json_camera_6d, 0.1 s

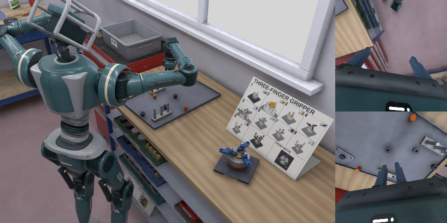R 21 -188 1720, 1 81 59, -24 57 -78, 22. L -545 -317 1663, 1 80 60, -100 5 -5, 110. Base. Camera 1023, -1 -80 -60
{"right": {"position": [0.021, -0.188, 1.720], "rotation": [0.971, 0.134, -0.197, -0.238, 0.574, -0.784], "gripper": 0.022}, "left": {"position": [-0.545, -0.317, 1.663], "rotation": [0.072, 0.599, -0.798, -0.997, 0.052, -0.051], "gripper": 0.110}, "base": [0.000, 0.000, 0.000]}

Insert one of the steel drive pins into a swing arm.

{"right": {"position": [-0.003, -0.208, 1.755], "rotation": [0.975, 0.127, -0.185, -0.224, 0.582, -0.782], "gripper": 0.022}, "left": {"position": [-0.545, -0.317, 1.663], "rotation": [0.072, 0.599, -0.798, -0.997, 0.052, -0.051], "gripper": 0.110}, "base": [0.000, 0.000, 0.000]}
